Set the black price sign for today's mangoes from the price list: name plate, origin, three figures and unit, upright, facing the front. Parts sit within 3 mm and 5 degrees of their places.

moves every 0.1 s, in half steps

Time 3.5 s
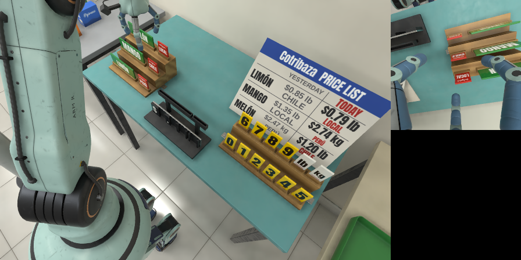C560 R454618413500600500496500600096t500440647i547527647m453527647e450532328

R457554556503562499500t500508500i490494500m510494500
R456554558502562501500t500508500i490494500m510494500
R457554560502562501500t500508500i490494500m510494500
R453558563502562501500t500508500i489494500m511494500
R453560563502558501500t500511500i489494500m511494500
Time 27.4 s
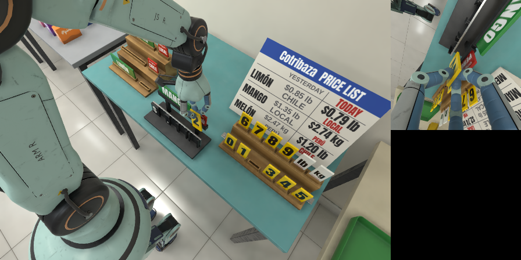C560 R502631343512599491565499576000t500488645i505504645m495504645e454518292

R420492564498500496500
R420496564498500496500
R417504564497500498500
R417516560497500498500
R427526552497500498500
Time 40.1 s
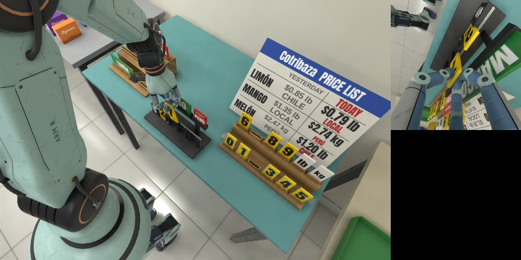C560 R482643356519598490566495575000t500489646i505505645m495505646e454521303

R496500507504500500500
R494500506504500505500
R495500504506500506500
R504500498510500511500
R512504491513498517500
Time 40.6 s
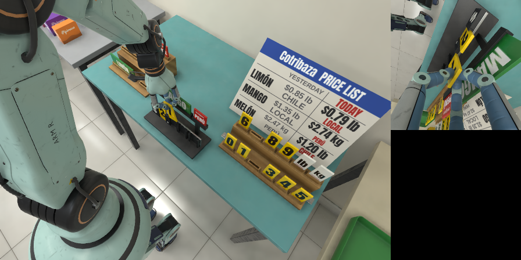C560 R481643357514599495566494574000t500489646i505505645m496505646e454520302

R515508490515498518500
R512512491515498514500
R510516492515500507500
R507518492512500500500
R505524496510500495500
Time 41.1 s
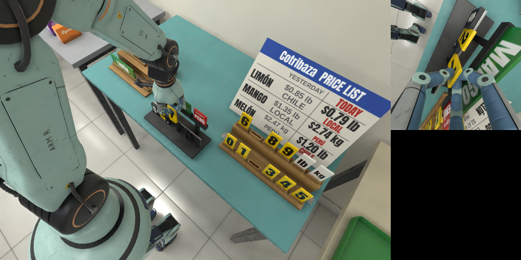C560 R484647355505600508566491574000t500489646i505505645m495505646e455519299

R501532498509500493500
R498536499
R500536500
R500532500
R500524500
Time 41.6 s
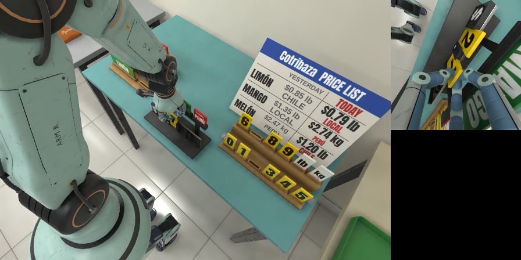C560 R484656355507599511566487574000t500489646i505505645m495505646e458522304

R500512500
hold
hold
Rt500525483i471481472m528481471
Rt500510492i487490488m512491487
Rt500492499i508503499m491503498
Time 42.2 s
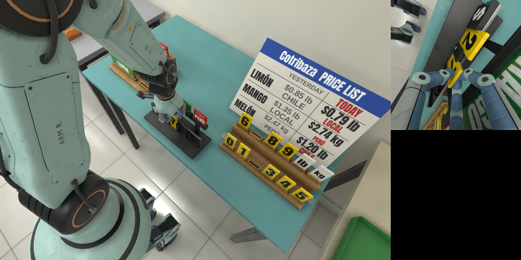C560 R484657355507599511566487574001t500489645i505505645m495505645e459522305

Rt500486501i517507501m483508501
Rt500485502
Ri513506503m488506503
Rt500497501i505503501
hold
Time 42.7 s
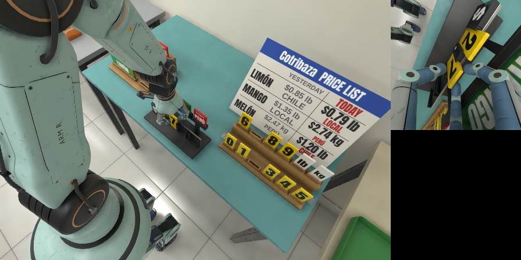C560 R484657355507599511566487574035t500473646i522512646m479513646e459522305

R495488497t500502500
R488466488
R485456467
R483460436
R504472420497500501500
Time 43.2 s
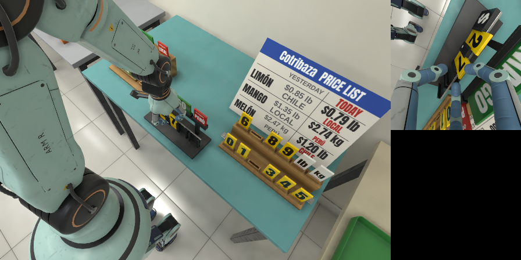C560 R481649347508599512566486574034t500475646i522512646m478513647e453518293

R544484424496500502500
R578492433496500502500
R594496440495500501500
R600498443493500503500
R599500448495500501500
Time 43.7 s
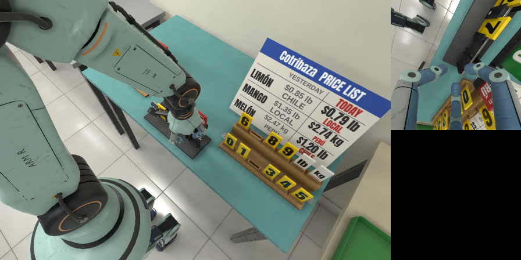C560 R499647329505599509566490575034t500475646i522512646m478513647e454517289

R603500445495500501500
R600500446495500501500
R600500446495500501500
R603500445495500501500
R603500445495500501500
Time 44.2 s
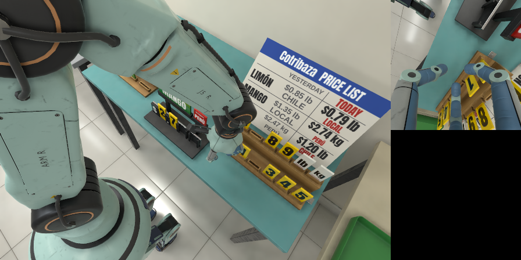C560 R526646315502600506566494575034t500475646i522512646m478513647e468521292

R599500448495500501500
R602502447495500501500
R601504449495500501500
R601506453
R603508457496500500500
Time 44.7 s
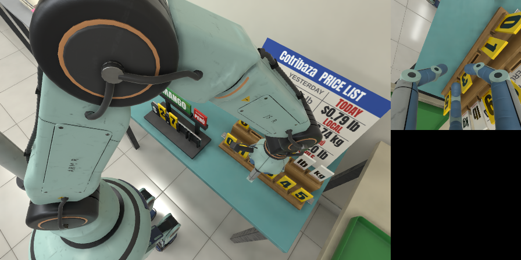C560 R553647301499600502566499575034t500475646i522512646m478513647e487529290

R600514469
R595520485
R579522496
R562522505
R538516507
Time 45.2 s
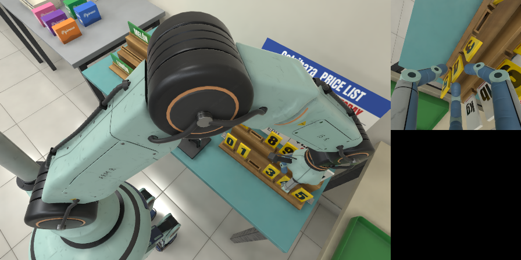C560 R576651297499600501566500575034t500475646i522512646m478513647e504542290

R516508505
R503502502
hold
hold
R500512500t500505500i496498500m504497500
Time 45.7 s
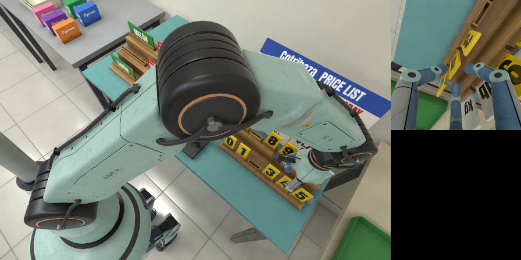C560 R578652298500600501566500575034t500475646i522512646m478513647e505544290

R499522502
R499524502m504497500
R502520501t500505500i496498500m505497500
R500510500i496498500
Rt500505500i496498500m505498500
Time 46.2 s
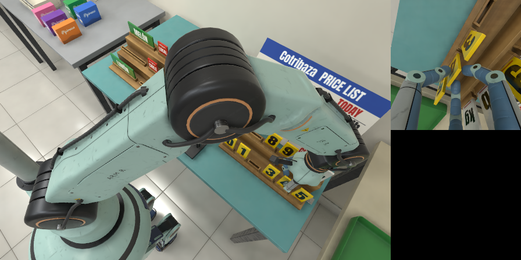C560 R578657298500600501566500575021t500482646i517510646m484509647e507546290

Rt500505500i496497500m505497500
R500500500t500505500i496497500m505497500
Rt500505500i496497500m505497500
Rt500501500i496498500m505497500
Rt500499500i495497500m500500499
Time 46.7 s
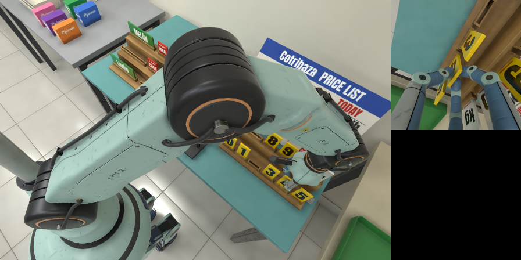C560 R578657298500600501566500575010t500487647i512507647m489507648e507546290

Ri495497499
R500498500i495497499m499500499
R500494500
R500480500t500513494i486491491m514491492
R500466500t500524486i475484479m527484480
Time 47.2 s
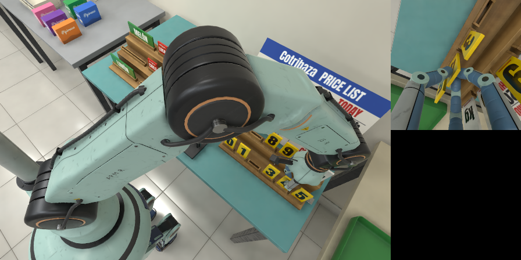C560 R578655298500600501566500575005t500486647i506505646m491506646e506545290

R500458500t500532478i468480467m534480468
R500460500i470480469m531481470
R500474500t500529479i469480468
Rt500529480
hold
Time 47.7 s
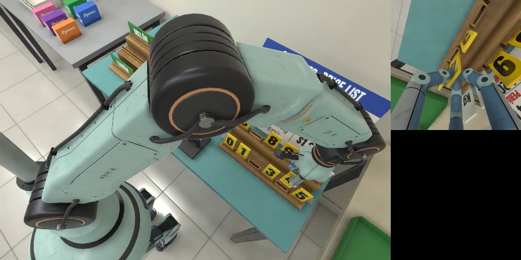C560 R578648298500600501566500575000t500489646i504504645m494504644e503542290

R503500499i469480468
hold
R497498498
R474490489
R448482482498500499500
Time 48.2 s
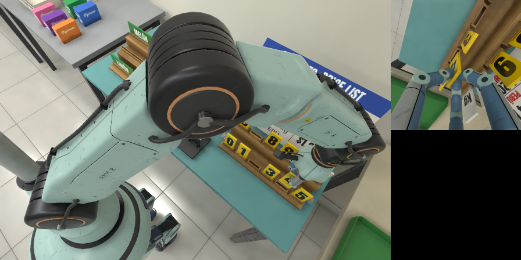C560 R576647297500600501566500575000t500489646i504505645m494505644e502540289

R421476492497500498500
R407474512496500495500
R402476535496500495500
R404482552495500497500
R406486563493500496500
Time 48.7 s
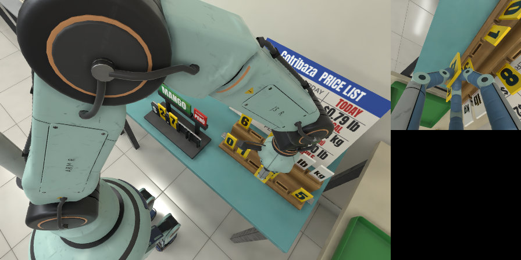C560 R552641302504600497566499575000t500489646i504505645m494505644e481526291

R410488567494500494500
R412488568494500494500
R412488568494500494500
R414488570496500495500
R411486570496500495500
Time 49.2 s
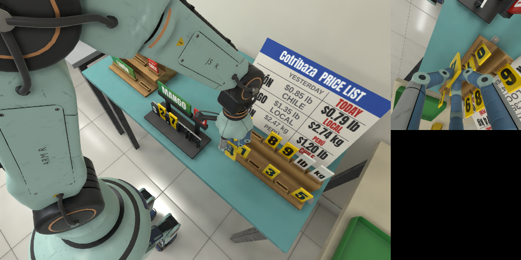C560 R529638320511599491566499575000t500489646i504505645m495505644e463520293

R409486569495500497500
R409488569495500497500
R409492569496500495500
R411498570496500495500
R417504564497500498500
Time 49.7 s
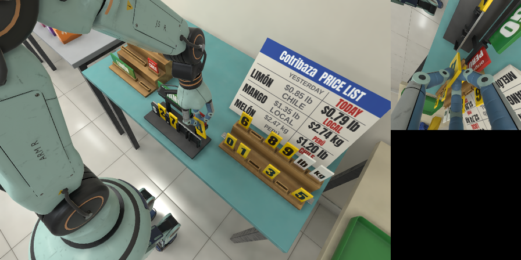C560 R504635338517598486566499575000t500489646i504505645m495505644e455518293

R427512556497500498500
R440520541
R457524528
R476516516
hold
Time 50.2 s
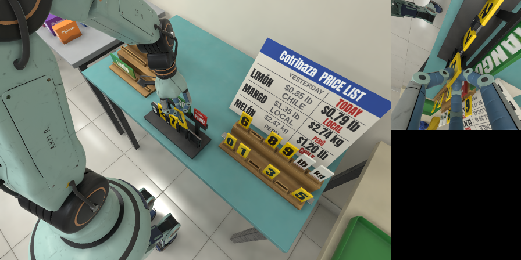C560 R490639348519597484566499575000t500489646i504505645m495505644e454519299

R500500500
hold
R500502500
R500510500
R501518498502500501500
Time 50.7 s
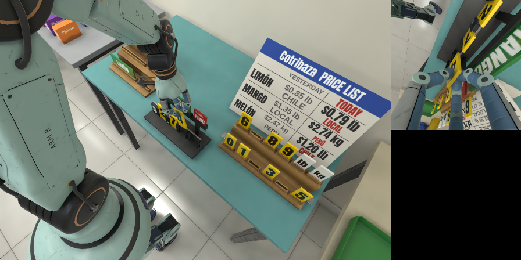C560 R490640348518597485566500575000t500489646i504505645m495505644e455520300

R501518498
R500512500501498498500
R501508503503498495500
R503504507509500493500
R500500507
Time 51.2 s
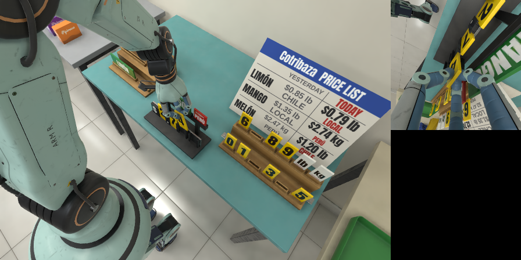C560 R490643349521597488565495576000t500489646i504504645m495505644e455520300

R497498505504500500500
R494500506505500503500
R497500505506500506500
R504500498509498512500
R512504491515498518500
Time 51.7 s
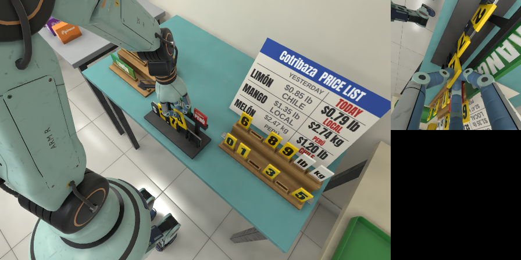C560 R490643350516599493565495576000t500489646i504504645m495505644e455519299

R515508490516498516500
R514512492515498514500
R510516495513500506500
R509520493512500500500
R503526495509500496500
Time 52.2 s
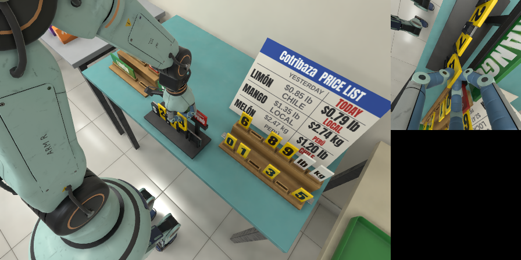C560 R493647348507600506565491575000t500489646i504505645m495505644e457519297

R499530497509500493500
R498536499
R500536500
R502530501
R502522501
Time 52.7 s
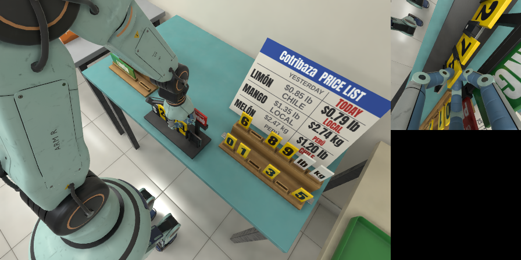C560 R493656347509599509565487575000t500489645i504505645m495505644e460521301

R500514500
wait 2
Rt500515491i482488486m517489487
Rt500499500i499500500m501500500
Rt500498500i502501500m498501500
Rt500496500i503502500m497502500
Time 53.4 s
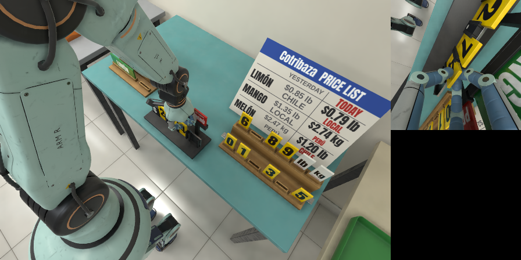C560 R493657347509599510565487575005t500487646i506506646m493506645e461522303

Rt500490500i511506500m491505500
Rt500485500i514506500m488506501
Rt500489501i513505501m489505502
Rt500496501m492503502
Rm496501501
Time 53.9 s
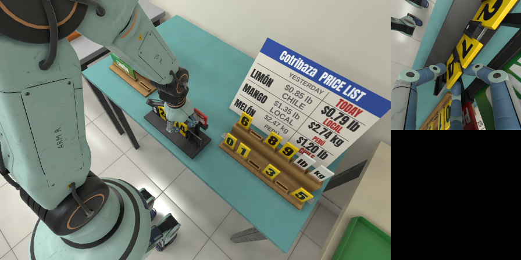C560 R493657347509599510565487575033t500473647i520512646m480512647e461522303

Rt500502500
R499488497
R493464491m499500500
R487440478i501500500
R481428458
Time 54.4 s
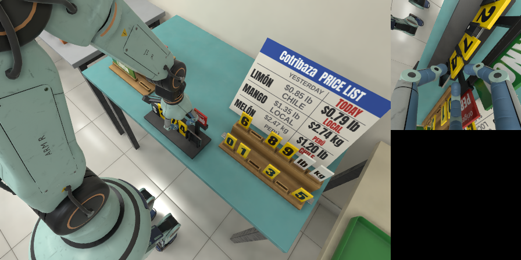C560 R491648344510599510565486575033t500475647i521512646m479512647e456519296

R502434445
R543448444496500502500
R578464451
R597480458495500504500
R603490464
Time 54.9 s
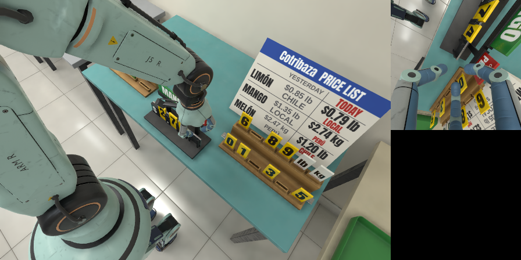C560 R507637331507599508565489575034t500475646i522512646m478512647e450516286

R605496470495502501500
R605496470495502501500
R603494469496500502500
R606494468496500502500
R606494468495500501500
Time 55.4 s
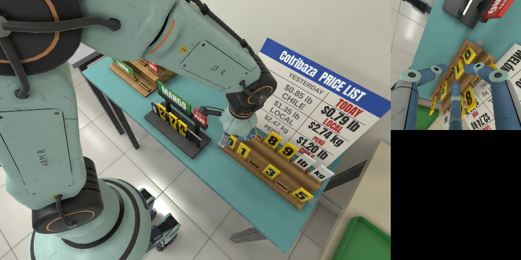C560 R534635322504600505566494575034t500475646i522512646m478512647e466520292

R606494468495500501500
R607494469496502502500
R606496471
R602496470497500501500
R603496469497500501500
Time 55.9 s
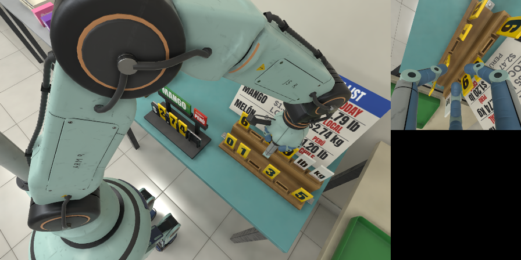C560 R562634314501600503566498575034t500475646i522512646m478512647e485529294

R604496467496500502500
R604498467
R601502468498500499500
R597508470
R591516473
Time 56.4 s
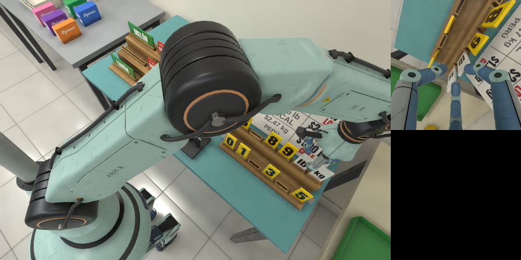C560 R590634305499600501566500575034t500475646i522512646m478512647e506545292

R576522478
R556524480
R533520487
hold
R502502501
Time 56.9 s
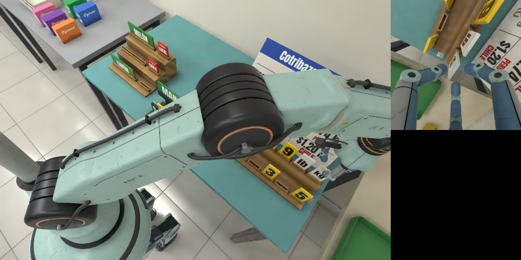C560 R600639302500600501566499575034t500475646i522512646m478512647e516558290

hold
R500500500
R501506498t500505500i496498500m505498500
R501516498
R501524498t500505500m505497500
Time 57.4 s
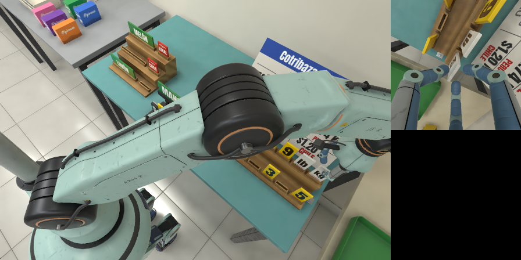C560 R600641302500600501566499575026t500479647i519511646m482511647e516558290

R500522500t500505500i496498500m505497500
R500516500t500505500i496498500m505497500
Rt500505500i496498500m505497500
Rt500505500i496498500m505497500
Rt500505500i496498500m505497500
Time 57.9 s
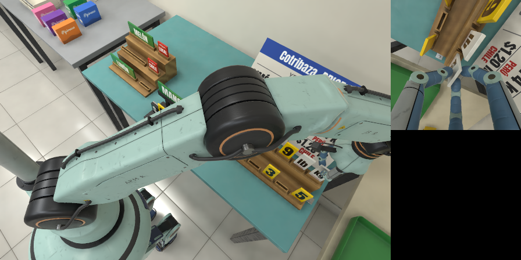C560 R600644302500600501566499575013t500486647i514508647m488507647e517559290

Rt500505500i496498500m505497500
Rt500500499i496497500m501499499
Rt500499500i496497500
Ri495497500
Ri495497500
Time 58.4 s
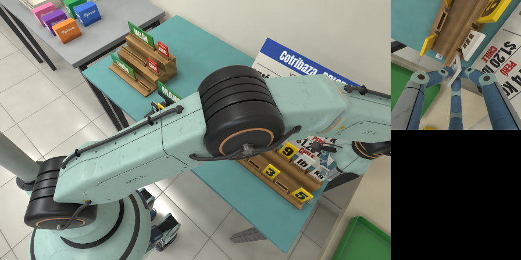C560 R600644302500600501566499575009t500486647i509506647m490506647e517559290

R500496500t500502499i499499499m501499500
R500486500t500514493i486491490m515491491
R502472501t500525485i474484477m527484478
R500462500t500531478i467480467m533480468
R499458502499500502500t500529479i469480469m530481471
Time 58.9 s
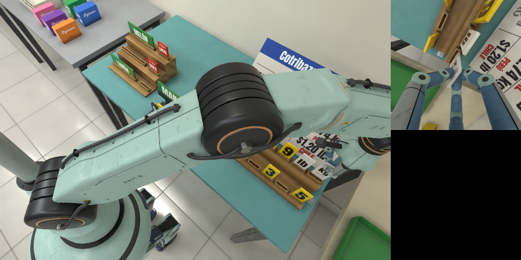C560 R600637302500600501566499575001t500489645i505505645m495505644e516557290

R500466500t500528480i469480469m530481470
R500482500
hold
hold
R479490488
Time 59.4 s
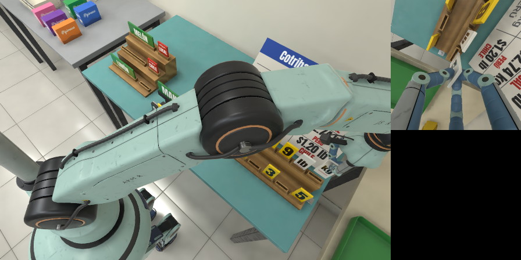C560 R600634302499600500566500575000t500489645i505505645m495505644e516557290

R454482475498500499500
R426480479498500496500
R408484494498500496500
R402490516495500497500
R403498533495500497500
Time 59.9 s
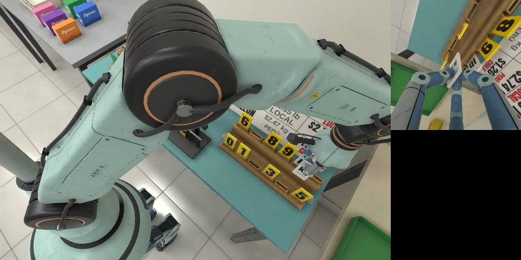C560 R578630300503600498566499575000t500489645i505505645m495505644e498537290

R404502543495500497500
R405504545496500495500
R406504548496500495500
R406504548496500495500
R408504548495500497500
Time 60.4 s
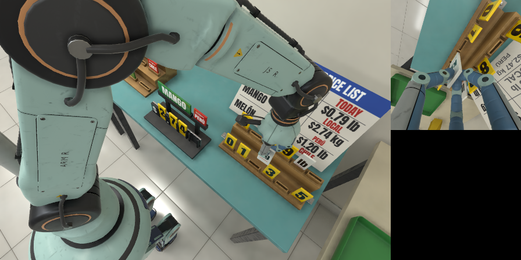C560 R553631313509599494566499575000t500489645i505505645m495505644e478525293

R406504548495500497500
R406504548496500495500
R406504548496500495500
R408506548497500498500
R407506549498500496500
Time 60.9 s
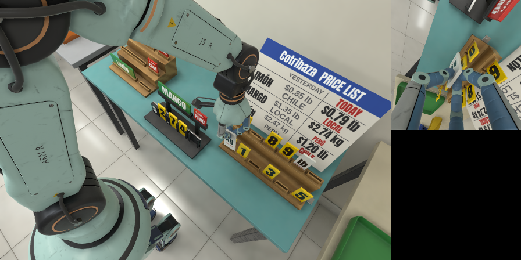C560 R527633326514598489566499575000t500489645i505505645m495505644e462520293

R406510548498500496500
R404512547497500498500
R414518542497502498500
R426524537
R444526527500500500500
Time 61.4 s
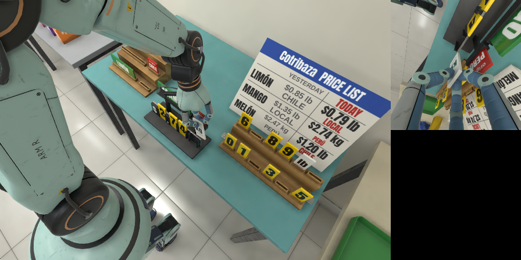C560 R505637337518597486566498575000t500489645i505505645m495505644e455518293

R461524518
R479516508
hold
hold
hold
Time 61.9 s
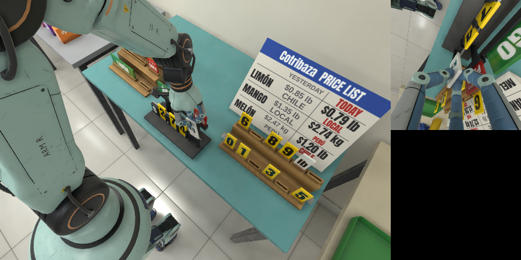C560 R501640338518598487566498575000t500489645i505505645m495505644e455518295

R502508501
R502516501
R503518499
R501514498
R501508503504500498500
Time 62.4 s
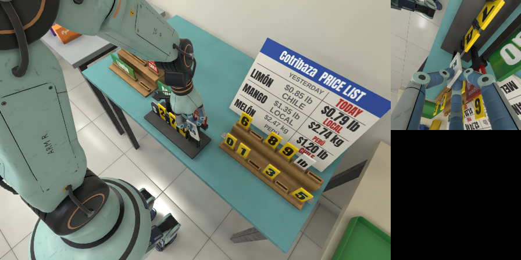C560 R501643338518598487566498575000t500489645i505505645m495505644e457519297

R503502507509498493500
R500500507508498495500
R497500505504500500500
R494498506505500503500t500527481
R495498504506500506500
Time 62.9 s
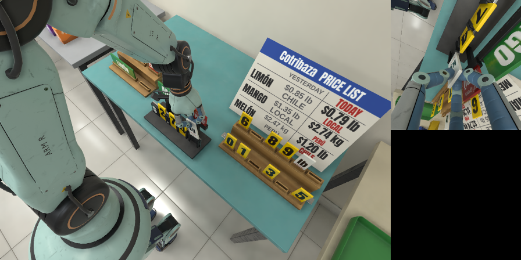C560 R500643340519598493566493575000t500489645i505505645m495505644e456519296

R504502498509500512500
R512504491513498517500
R515508490516498516500
R514512492515498514500
R511516493513500506500
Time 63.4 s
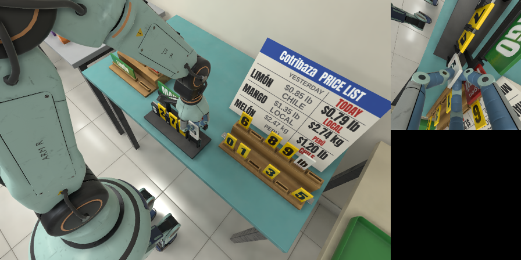C560 R503646338505600504566493575000t500489645i505505645m495505644e458519295

R509520493512500500500
R503526495509500496500
R500532496507500492500
R500534500
R500536500
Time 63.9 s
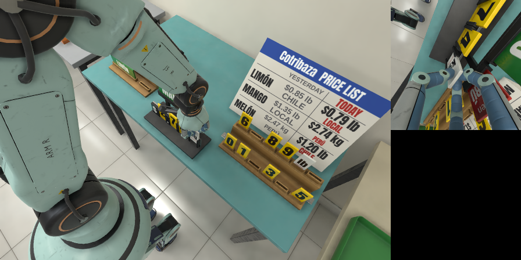C560 R504653337509599510565487575000t500490645i505505645m495505644e461520297

R500532500
R500524500
R500514500
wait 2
Rm529481472
Rt500518488i479485480m521486481
Rt500500497i499497495m501497496
